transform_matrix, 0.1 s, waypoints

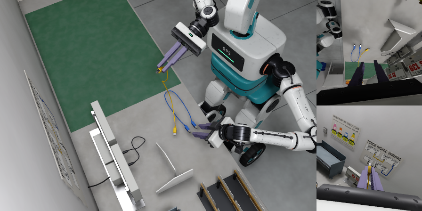R 515 31 542, 96 11 -26, 19 -94 29, 12. L 458 176 197, 18 -69 -71, 97 25 0, 36. Base. Camera 933 684 1522, -27 -46 -85, -79 60 -8
right matrix: 0.212 0.188 0.959 0.515 0.324 -0.939 0.112 0.031 0.922 0.287 -0.260 0.542; gripper: 0.012
left matrix: -0.179 0.968 0.177 0.458 0.683 0.251 -0.686 0.176 -0.709 -0.002 -0.706 0.197; gripper: 0.036
base: 0.000 0.000 0.000

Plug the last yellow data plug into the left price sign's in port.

right matrix: 0.173 0.075 0.982 0.515 0.223 -0.974 0.035 0.032 0.959 0.213 -0.185 0.594; gripper: 0.000
left matrix: -0.180 0.968 0.177 0.462 0.682 0.252 -0.686 0.162 -0.709 -0.002 -0.706 0.188
